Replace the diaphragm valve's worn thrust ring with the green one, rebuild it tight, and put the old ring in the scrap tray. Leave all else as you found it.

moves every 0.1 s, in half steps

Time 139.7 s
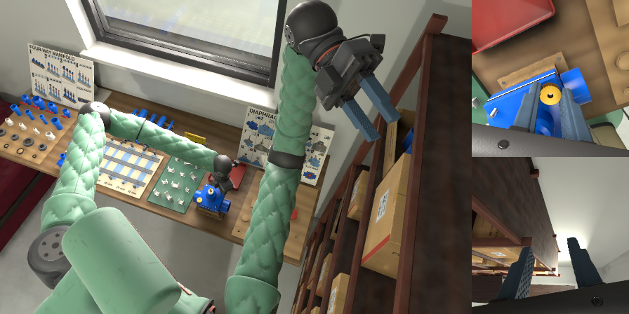C557 R559592326541513410519402495040e542708387 L491838428500600500562500422023e378729442

L501498496500384500500
L501498496500384500500
L501498496500386500500e495532493
L501498496500382500500
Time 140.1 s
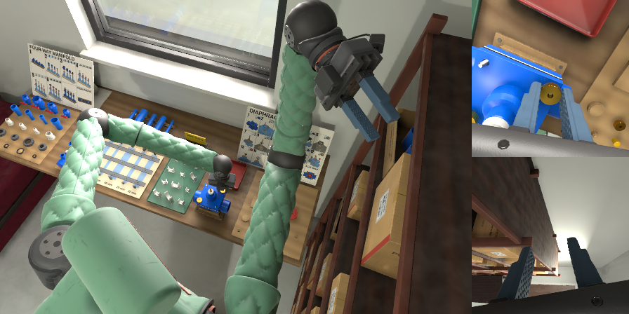C557 R559592326541513410519402495040e542708387 L491838428500600500600500495023e374736440

L501498496500384500500
L501498496500384500500
L501498496500382500500e494534491
L501498496500384500500
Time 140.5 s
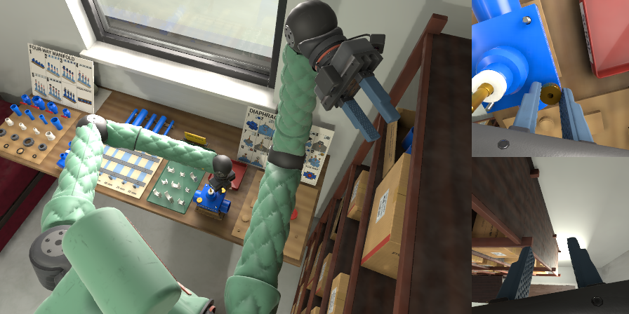C557 R559592326541513410519402495040e542708387 L491838428500600500569500572023e372743438

L501498496500382500500
L501498496500382500500
L501498496500384500500
L501498496500382500500e498534487
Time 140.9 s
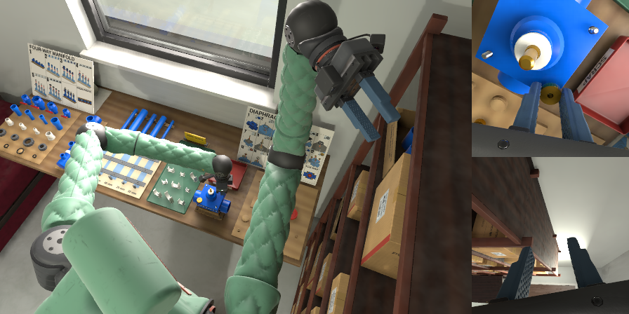C557 R559592326541513410519402495040e542708387 L491838428500600500491500600023e369751435

L501498496500384500500
L501498496500384500500
L501498496500384500500
L501498496500386500500e499538485
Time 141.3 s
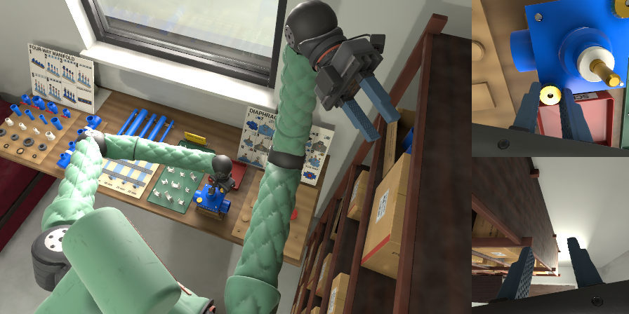C557 R559592326541513410519402495040e542708387 L491838428500600500419500559023e367758432

L501498496500386500500
L501498496500384500500
L500498498500384500500
L500498498500384500500e503538482
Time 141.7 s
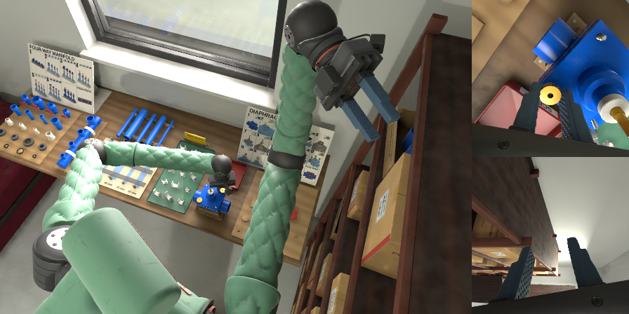C557 R559592326541513410519402495040e542708387 L491838428500600500402500478023e366766428

L501496496500384500500
L501494496500382500500
L500494498502404500500
L500492498500450500500
